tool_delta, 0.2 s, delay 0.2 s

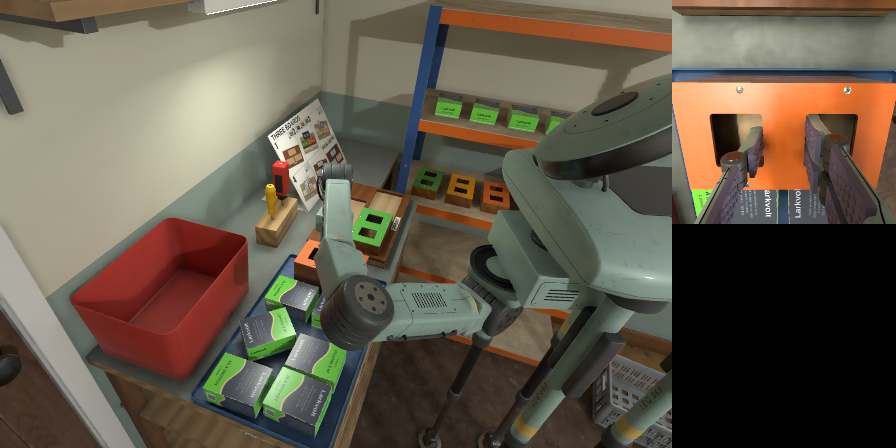R 31 683 754, 1 100 0, 94 -1 -34, 35. Base. Camera 788, 4 60 80, 100 -6 0

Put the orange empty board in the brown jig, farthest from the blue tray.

R537504449500499516465 B500500500
